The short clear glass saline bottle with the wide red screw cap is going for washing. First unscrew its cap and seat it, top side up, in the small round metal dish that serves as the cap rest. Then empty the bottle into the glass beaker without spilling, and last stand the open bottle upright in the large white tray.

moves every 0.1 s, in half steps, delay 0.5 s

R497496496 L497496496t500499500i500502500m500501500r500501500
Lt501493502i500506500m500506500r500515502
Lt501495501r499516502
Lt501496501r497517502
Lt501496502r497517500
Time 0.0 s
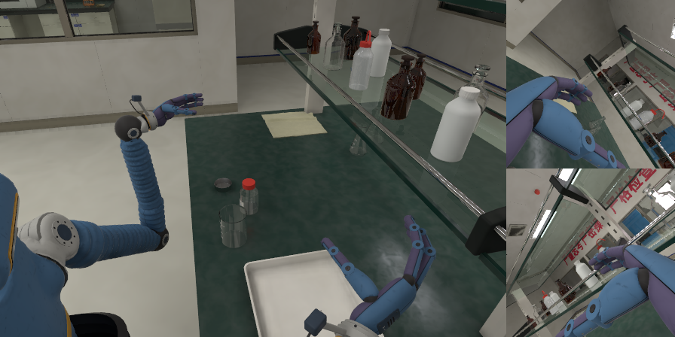C534 R547601349498484599594466497116t515473639i523611642m506611642r489611637e494684200 L451614515599488500500497400116t515527639i523389642m506389642r489389637e399743487

Lt500496502r497516499
Lt500496502r498516498
Lt500496501r500516497
Lt501496501r501515497
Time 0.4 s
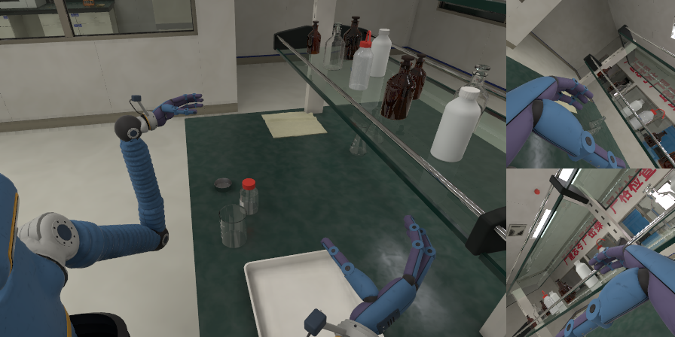C534 R547601349498484599594466497116t515473639i523611642m506611642r489611637e494683200 L451614515599488500500497400111t516521640i523395642m506395642r488404639e399743487

Lt501495500r502515496
Lt501496501r502514495
Lt500496501r502514494
Lt500496502r502513493
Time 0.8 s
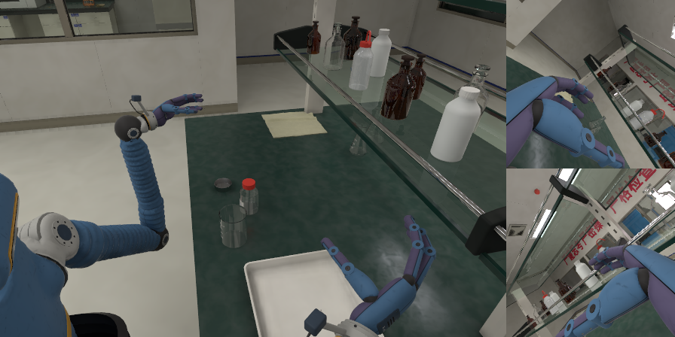C534 R547601349498484599594466497116t515473639i523611642m506611642r489611637e494683200 L451614515599488500500497400107t516517643i523395642m506395642r485425638e399743487

Lt500495501r501513493
Lt501492500r501512492
Lr501511491
L497494496t501490500r502511491
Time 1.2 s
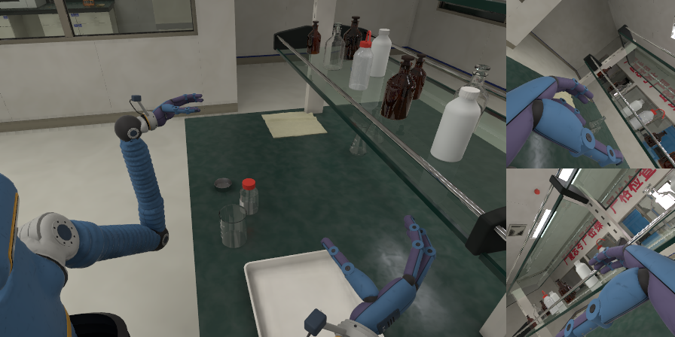C534 R547601349498484599594466497116t515473639i523611642m506611642r489611637e494683200 L451614515599488500500497400102t517512644i523395642m506395642r488444632e399743487

L497492496t502486500r502510490
Lt502485500r501509490
L497494496t501491499r501509490
R498498499 Lt501496502r501508489
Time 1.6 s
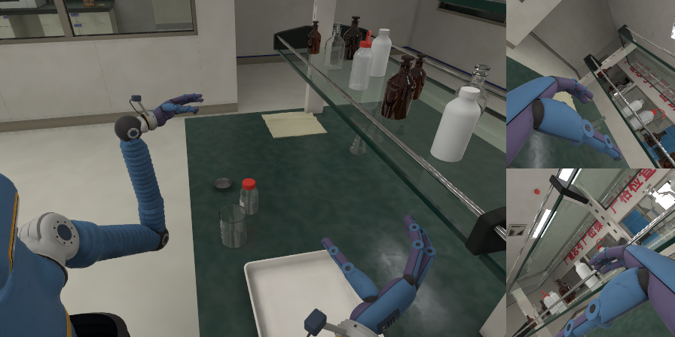C534 R547601349498484599594466497116t515473639i523611642m506611642r489611637e494683200 L451614515599488500500497400094t518504644i523395642m506395642r489462620e399743487

Lt501496503r501507489
Lr501506489
R497498501 L499498497504504502500t500495500r501506489
R496502507498500499500 L504498497506508505500t500495500r500505489
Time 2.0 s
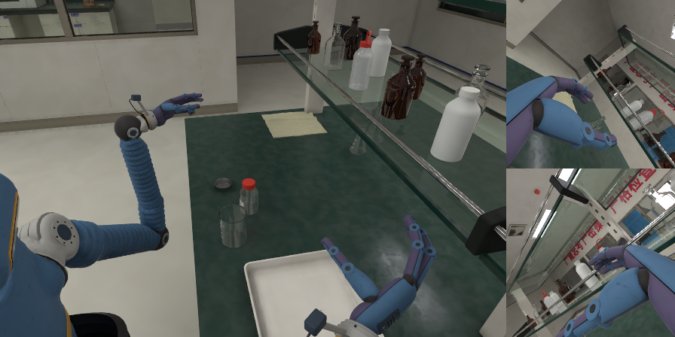C534 R547601349498484599594466497116t515473639i523611642m506611642r489611637e494683200 L451613515599488500500497400078t520488645i523395642m506395642r491474607e399742487

R494510521494498499500 L511502496512516511500t500495500r500503490
R491518536492498498500 L518504496520522517500t501496500r500501493
R490526551488498496500 L525506495528530521500t501496499r500499494
R489532562486496497500e523482530 L530508493530536524500t501495498r500498495
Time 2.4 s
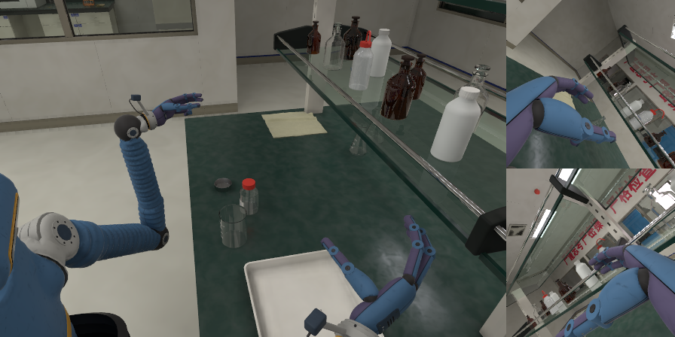C534 R547601349498484599594466497116t515473639i523611642m506611642r489611637e494684200 L451614515599489498498498400073t520483648i523395642m506395642r493482593e399742488

R487536570483496498500e526474533 L530508493532540525500t500500498r500498496
R486538571483496498500e527476536 L530508493533540523500t499506497r500498496
R483538572482496495500e527476539 L533508492533540523500r500498496
R484538571482496495500e527476543 L535510489535540524500r500498496
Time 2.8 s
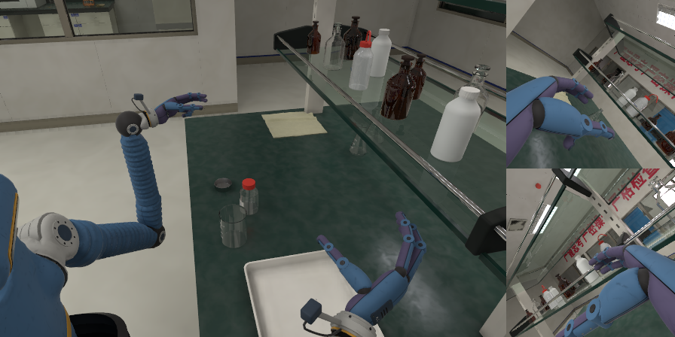C534 R546607358496491600593464501116t515473639i523611642m506611642r489612637e497683204 L456616513598503480480512403069t521479648i523395642m506395642r493483583e393741491

R486538571483496498500e527476543 L535508489536542523500r499498496
R486538571483496498500 L534508490535542520500r499497496
R483538572483494498500 L534510490533542519500r499497496
R483538572483494498500 L535510489533542519500
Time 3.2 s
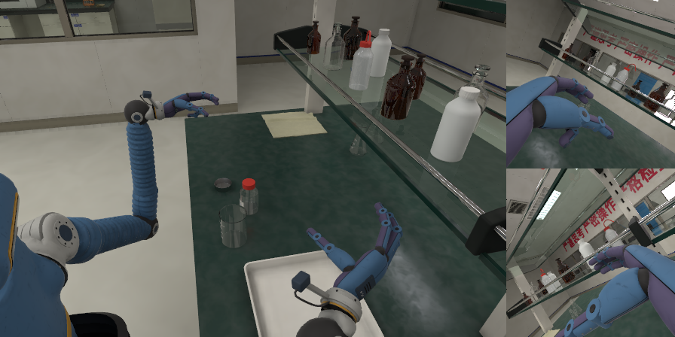C534 R543616374493503600593463508116t515473639i523611642m506611642r489612637e503678211 L463620511586527457450528418073t520483645i523395642m506395642r492481577e386734498

R483536572483494498500e526470554 L536510487534542517500r500499499
R484538571483494498500e525468553 L536510487534544517500
R483538570483494498500e523470557 L534512486533544515500
R482538571483494498500e523472561 L534512486533544515500e514438525
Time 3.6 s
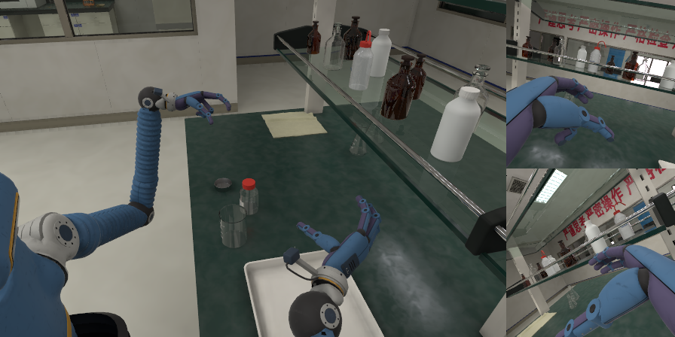C534 R541624388490514598592463515116t515473639i523611642m506611642r489612637e508673221 L469624509568548445427535441073t520483645i523395642m506395642r491478573e382724506

R482538571483494498500e522470563 L535514484532544512500
R483538572486494497500e520470562 L533514483532546512500
R482540571485492499500e518470570 L532516485531546509500
R482536571485492499500e517468569 L531512484529546508500e523438516
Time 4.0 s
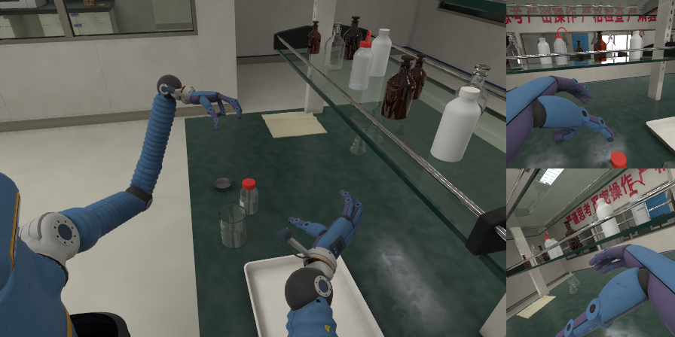C534 R537635405485527595590465524116t515473639i523611642m506611642r489612637e513667231 L476629506539571442408535481073t520483645i523395642m506395642r491477572e381710513

R480540571485492499500e516468571 L531516482528548507500e506430519
R480538571485492499500e512468573 L529518483529548506500e503424520
R480538571485492499500e511466575 L526520484527548505500e516434513
R479538572487490500500e507464578 L527520482525550504500e533448506
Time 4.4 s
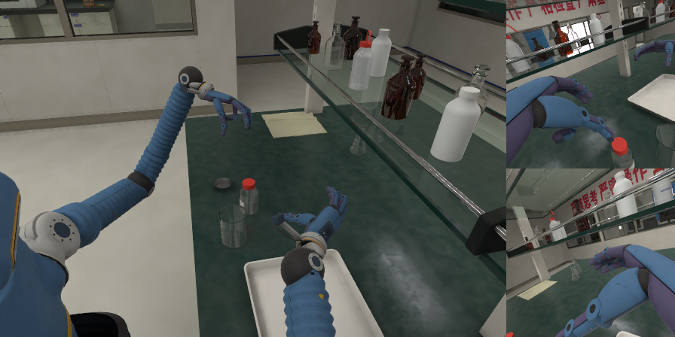C534 R534643419481536591589467532116t515473639i523611642m506611642r489612637e517661244 L481633504517585450405528516073t520483645i523395642m506395642r491477572e386697518

R477542571487490500500e505464579 L527520482523552503500e540456500
R478540570486490502500 L524520483521552502500e544462498
R476540569487488503500 L520520483519552498500e542466497
R475540570487488503500 L519522485517552497500e540470496
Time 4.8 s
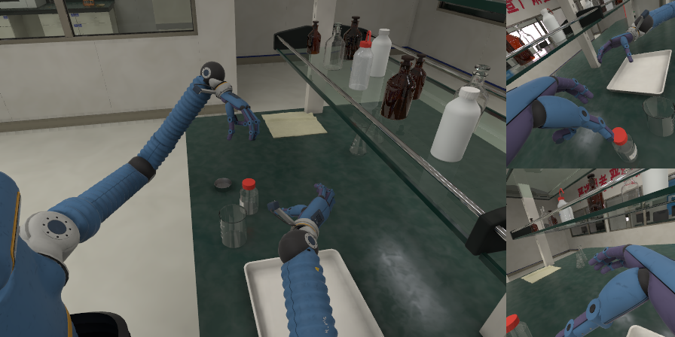C534 R530652435475546585586471541116t515473639i523611642m506611642r489612637e520654258 L486638502497594466417516553073t520483645i523395642m506395642r491477572e388681522

R474540570487486503500 L519520485517554497500e534470495
R474540570487486503500 L516522486514554498500e529464497
R474540565491486504500 L514520487513552497500e513452500
R474538561490486506500e484476588 L511520488508550497500e498438504
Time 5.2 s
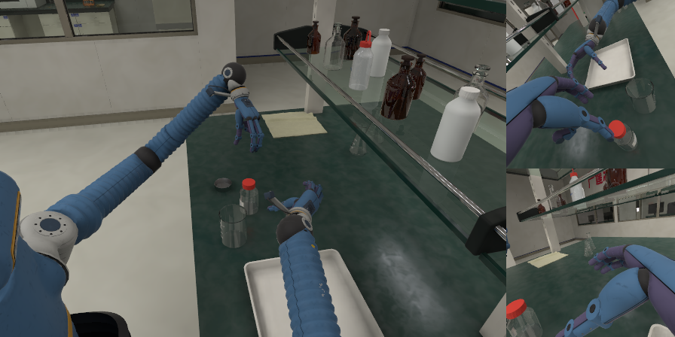C534 R525664452466554577582477552116t515473639i523611642m506611642r489612637e521645273 L492645500486598486447504584073t520483645i523395642m506395642r491477572e396673522

R475534554492484507500e489522580 L508518488506548496500e495430504
R472536551494484508500e495566572 L507520490505546496500e496432503
R470534550495484509500e497598568 L509518491503546495500e496434498
R470532545495482509500e493614566 L505518494502544496500e497434496
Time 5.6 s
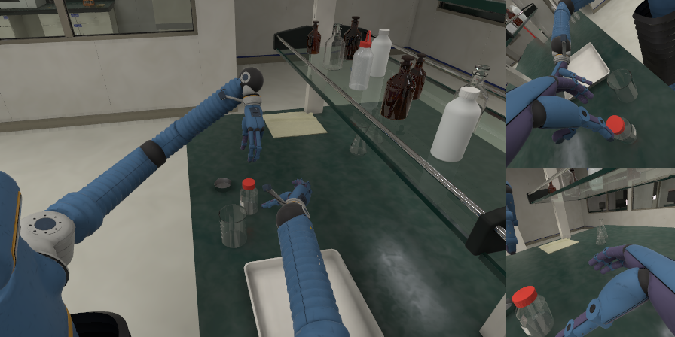C534 R520673466456559568577484562116t515473639i523611642m506611642r489612637e518633290 L495650498485599502483495598073t520483645i523395642m506395642r491477572e401664521

R470530541497482510500e488616563 L503518495499544497500e498432495
R472526533499482511500e483596559 L503518495497546496500e502430492
R475522528499484511500e481576551 L503520495496548495500e505430491
R481514520500488509500e482558545 L503520495496550495500e507426486
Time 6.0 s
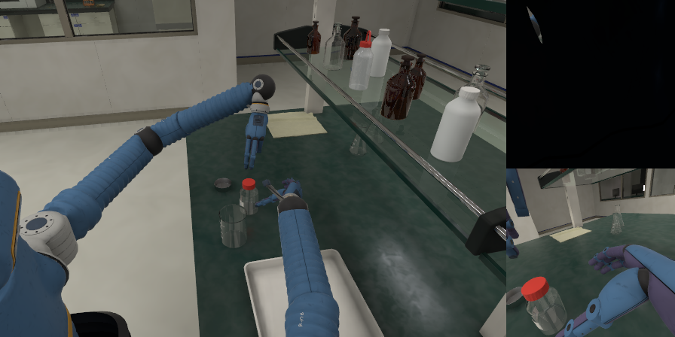C534 R514682477445559559569492572116t515473639i523611642m506611642r489612637e517643304 L498655497490599509517493598073t520483645i523395642m506395642r491477572e399649522

R485510512501492507500e485546535 L500522496493552496500e510422480
R490506506 L499522497490552497500e514422478
R493500501502498501500 L498518499489548499500e516432477
L500514500491540500500e518444478
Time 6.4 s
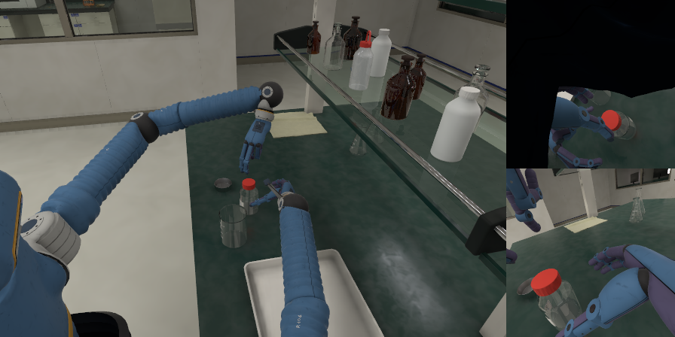C534 R509687483435556552561498579116t515473639i523611642m506611642r489612637e515661314 L499659497495599509544494589073t520483645i523395642m506395642r491477572e398634520

R499496497500500500500 L499510497494528499500e518460482
L499504497496516498500e513478488
R498496499 L498500499
L498498499500502500500
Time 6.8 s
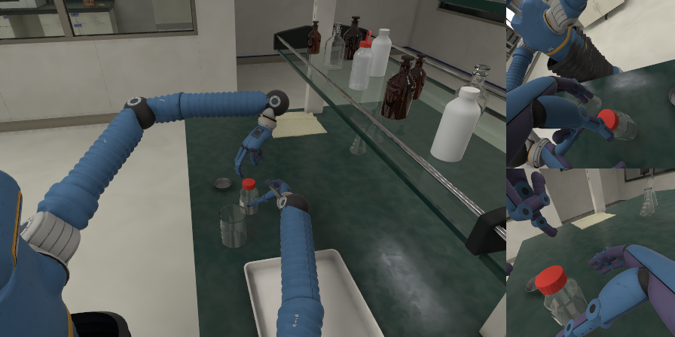C534 R507689485431553549558500582116t515473639i523611642m506611642r489612637e513666317 L499664497499600504573498568073t520483645i523395642m506395642r491477572e399618516

hold
hold
hold
hold
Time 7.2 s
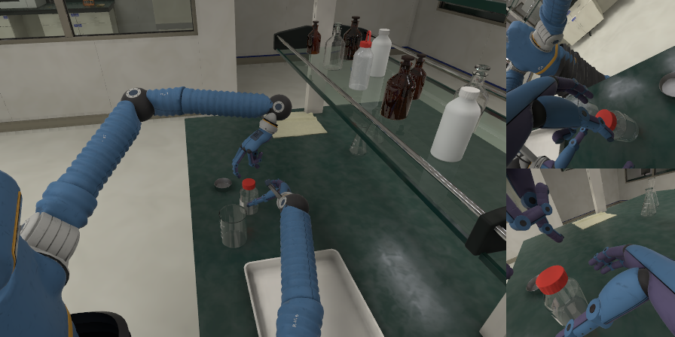C534 R507689486431553549558500582116t515473639i523611642m506611642r489612637e513666318 L499667497500600500582500557073t520483645i523395642m506395642r491477572e400612514

hold
R496492495
hold
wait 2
R487506495t500501501i500499500m500499500r500499500 L504502488
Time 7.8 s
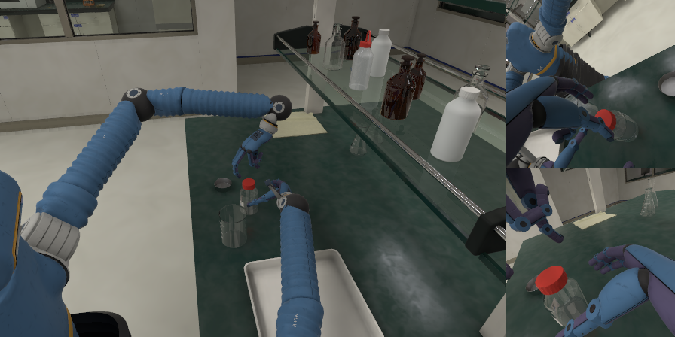C534 R507689486431553549558500582116t515473639i523611642m506611642r489612637e513666318 L499667497500600500582500557073t520483645i523395642m506395642r491477572e400613514

R474516494t500504502i500495500m500495500r500495500 L507512481
R460526500 L506526479
R453532510t500505502i500495500m500495500r500495500 L506536480e519510498
R450530519i500495500m500495500r500495500 L504538488e516510499
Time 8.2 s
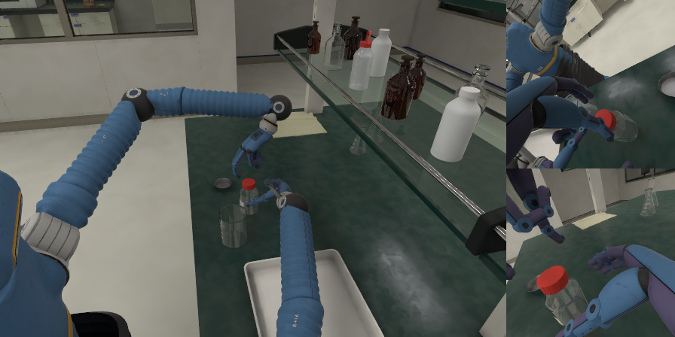C534 R506688485431553549558500582116t515473639i523611642m506611642r489612637e514665317 L499667497500600500582500557073t520483645i523395642m506395642r491477572e400613514

R459524519t500506501i500495500m500495500r500495500 L501532494
R473514513i500495500m500495500r500495500 L497520496
R483508507t500504500i500495500m500495500r500495500 L497512496
R492500503t500504500i500495500m500495500r500495500
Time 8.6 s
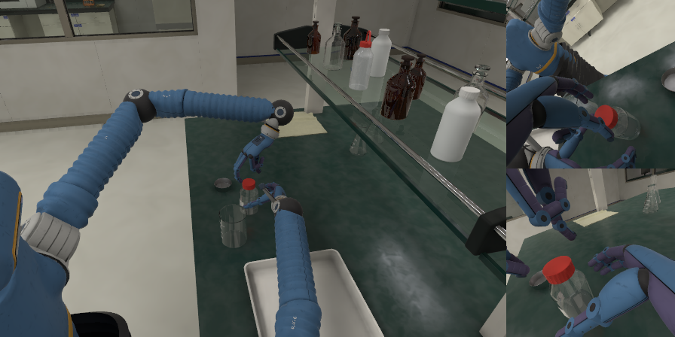C534 R499694486431553549558500582114t515477640i523606642m506606642r490607637e513667317 L501672493500600500582500557073t520483645i523395642m506395642r491477572e402614514

Rt500504500i500495500m500495500r500495500
Rt499503501i500495500m500495500r500495500
Rt499502502i500495500m500495500r500495500
Rt500503500i500495500m500495500r500495500
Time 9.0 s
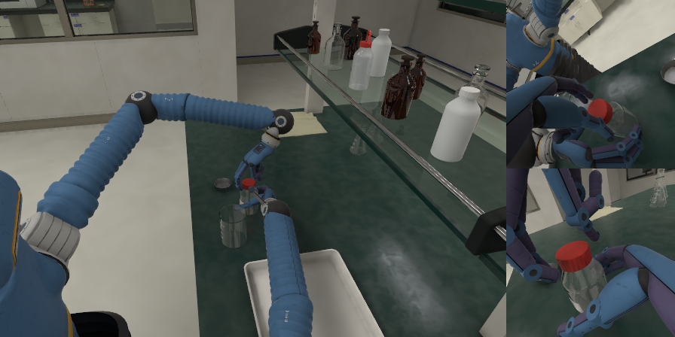C534 R493699490431553549558500582100t515484641i523598642m506599642r490599637e512667321 L501678493500600500582500557073t520483645i523395642m506395642r491477572e403615514

Rt500501501i500495500m500495500r500495500
Rt500505498i500495500m500495500r500495500 Lt500496500i500503500m500503500
Ri500495500m500495500r500495500 Lt503474499i500517502m500516500
Rt500506498i500495500m500501500r500495500 Lt504468499i501517502m500516500
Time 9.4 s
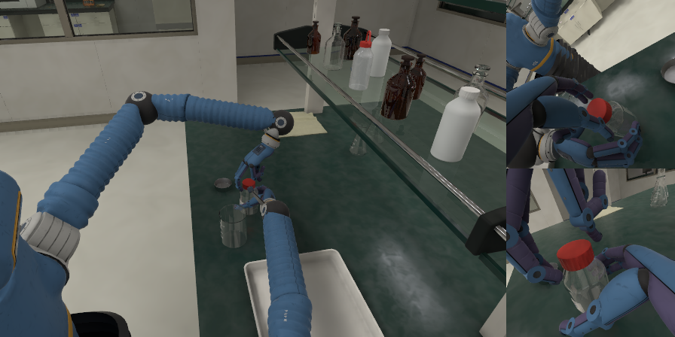C534 R493699490431553549558500582091t515487642i523593642m506593642r490594637e512667321 L501678493500600500582500557073t520483645i523395642m506395642r491477572e403616514

Rt500505499i500495500m500502500r500495500 Lt504470498i501517501m500515500
Rt500499500i500495500r499500500 Lt503473495i500517500m500513500
Rt500502501i500499500m500499500 Lt503468492i500517500m500514499
Rt501517504i499492499m500495499r500498500 Lt503466492
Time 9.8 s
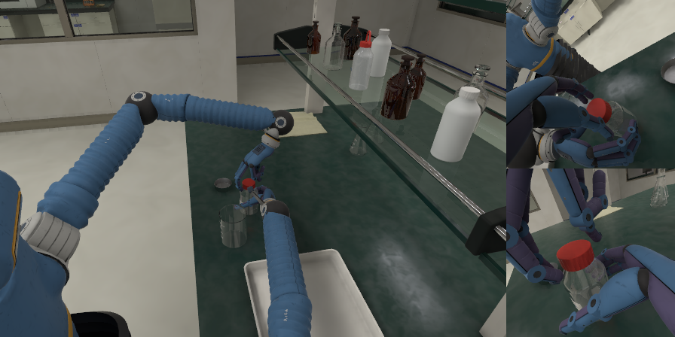C534 R493699490431553549558500582083t515489642i523587642m506588642r490588637e512667321 L501678493500600500582500557062t521477645i523400643m506400642r491477572e403616515

Rt501532506i499485498m500490499r501496500 Lt503463490
Rt501540505i498479496m500489498r501494499 Lt503462489
R499496497m500489498 Lt502466490m500513498
Rt502535504i498478496m500488498r500493499
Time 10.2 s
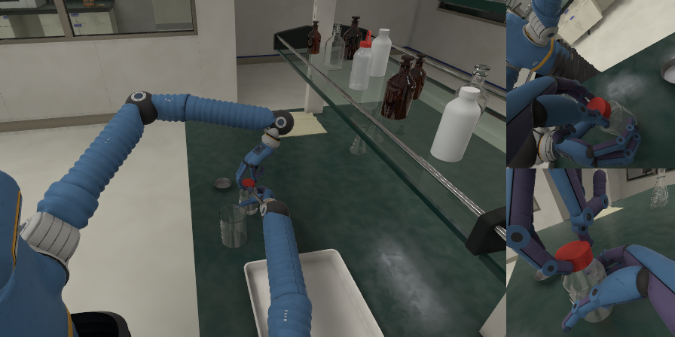C534 R493699490431553549558499582081t514490641i523583642m506589642r489587637e512667321 L501678493500600500582500557040t524463645i524405644m506410643r491477572e403616514

Rt503534503i498478495
Rt503533503
Rt503531502i498477495r500492499
L497498496500496500500
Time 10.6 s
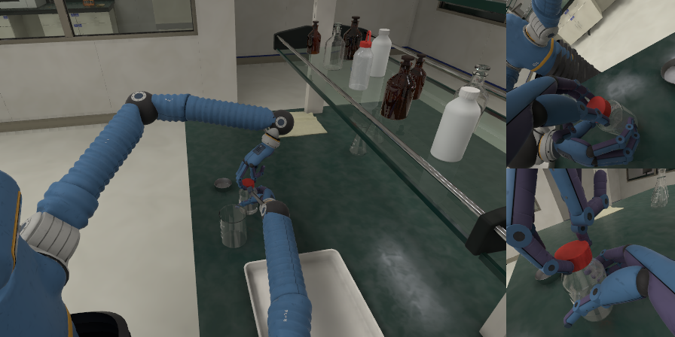C534 R493699490431553549557499582072t513498644i523583642m506588642r489587637e512667321 L501678493500600500582500557039t526460645i525404644m506409643r491477572e403616514

L496498500500482500500
L492496503501464498500e484528514
L488496505503444499500e466546523
L485496508501428498500e450556528
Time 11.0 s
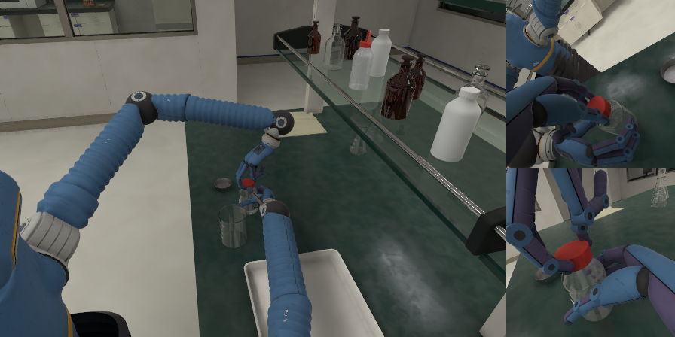C534 R493699490431553549557499582071t514499644i523582642m506588642r489587637e512667321 L501678493500600500582500557039t526460645i525404644m506409643r491477572e403616514

L482498509501414498500e431560530
Rt505532503i497478495m499488498r500493500 L478498507501406498500e419568531
L476498503498402499500e408566527
Rt507532503 L473498500499400497500e400554521
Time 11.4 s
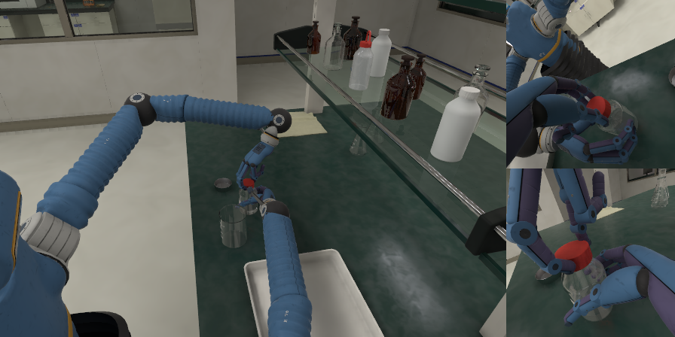C534 R493698490431553549557499582072t513498644i524582642m507588642r489587637e512668321 L500678494500600500568500573038t522460645i528404644m506409643r491477572e399620517

L473498495499398497500e398554515
L474498489499400497500e402560511
Rt508533503i497480496m499490498 L476498486499402497500e410558506
L476498481501404498500
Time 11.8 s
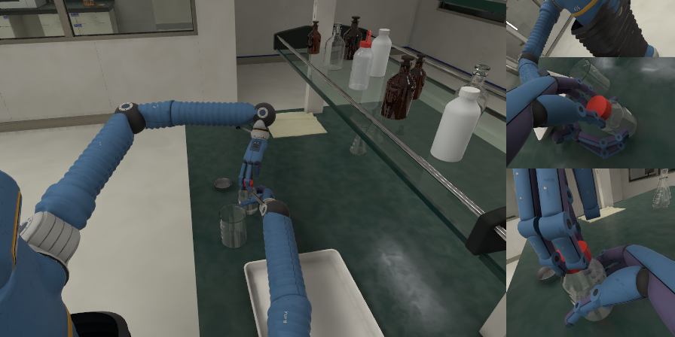C534 R493698490430553548556498583072t512497644i524581642m507587642r489587637e512668321 L497678496499600501513499599037t518459645i530404644m506410643r491477572e383632523

L478498477501406498500
L481498475501408498500
Rt509535504i497481496 L487498473500410500500
L489498472500410500500
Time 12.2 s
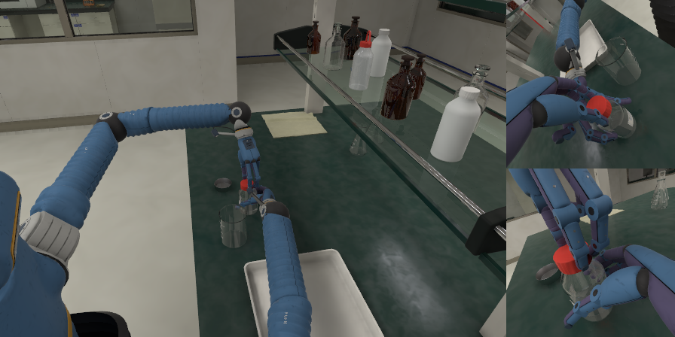C534 R493698489431553550557497582073t513495643i524581642m507586642r489586638e512668320 L492678496500600500437500578037t523460645i527403644m504412642r491477572e363643525

L493498470500410500500
L496498469502410501500
L500498469502410501500t504469491
L505498469502408501500t503474493e555448501
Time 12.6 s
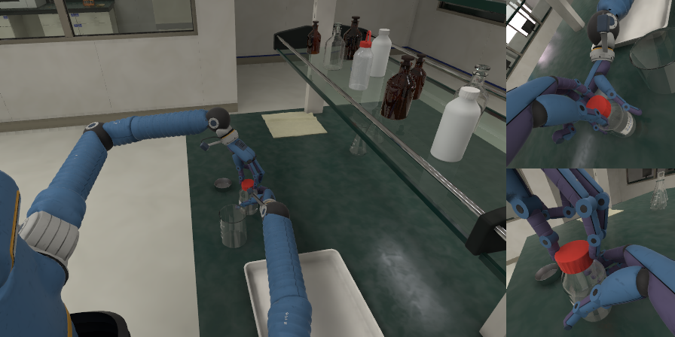C534 R493698489431553550558497582074t514495643i523581642m506586642r489585638e512668320 L489678493500600500403500522037t523458645i527402644m503412642r491477572e352651525

L508498471500406500500t503478494e572428499
L513498475502406501500t502480495
Rt505532504i498479496r500494500 L516498477501406503500t502481496
L517498480501406503500t501482496e607420483
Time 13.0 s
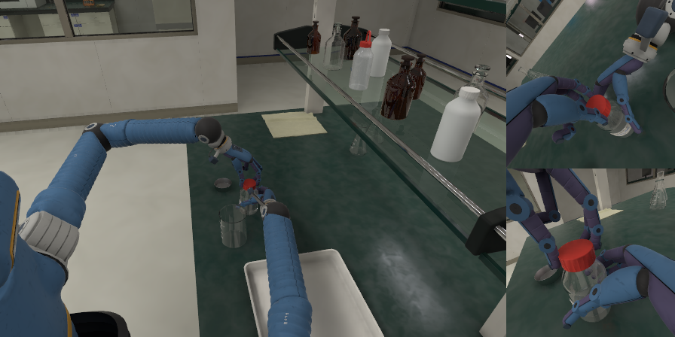C534 R494698489431552550558498582073t515495643i523581642m506586642r489585638e512668320 L489678489500600500406500465036t524457645i527401644m503411642r491477572e354649525

L520498483499406502500t501483496e608426477
Rt502530503r501494499 L522498489499404502500e605428470
L522498493499404502500e601442469
R493498501497500501500 L521498497499404502500e591446466
